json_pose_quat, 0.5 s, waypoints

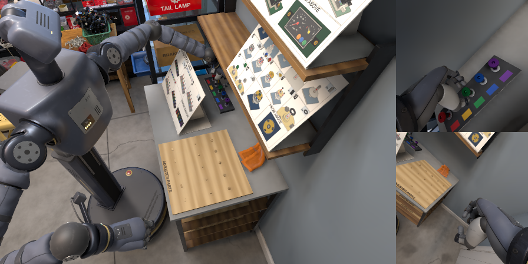R 442 -300 352, 0 0 -100, 76 65 0, 11, tips 17 28 107, 17 66 108, 6 43 74, -10 40 66, -21 39 60. L 451 651 77, -13 -6 -99, -91 -38 14, 29, tips 15 -25 124, 24 -69 126, 7 -69 125, -9 -41 62, -22 -39 57. Base. Camera 661 -401 1082, -19 55 -81, 95 31 -1
{"right": {"position": [0.442, -0.300, 0.352], "rotation": [0.003, -0.420, -0.908, -0.001], "gripper": 0.011, "thumb": [0.017, 0.028, 0.107], "index": [0.017, 0.066, 0.108], "middle": [0.006, 0.043, 0.074], "ring": [-0.010, 0.040, 0.066], "little": [-0.021, 0.039, 0.060]}, "left": {"position": [0.451, 0.651, 0.077], "rotation": [0.059, 0.830, -0.553, -0.039], "gripper": 0.029, "thumb": [0.015, -0.025, 0.124], "index": [0.024, -0.069, 0.126], "middle": [0.007, -0.069, 0.125], "ring": [-0.009, -0.041, 0.062], "little": [-0.022, -0.039, 0.057]}, "base": [0.000, 0.000, 0.000]}

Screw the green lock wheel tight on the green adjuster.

{"right": {"gripper": 0.012, "middle": [0.006, 0.043, 0.073], "little": [-0.021, 0.039, 0.059]}, "left": {"position": [0.451, 0.652, 0.078], "rotation": [0.070, 0.982, -0.177, -0.012], "gripper": 0.030, "thumb": [0.014, -0.025, 0.125], "ring": [-0.010, -0.041, 0.065], "little": [-0.021, -0.039, 0.060]}}
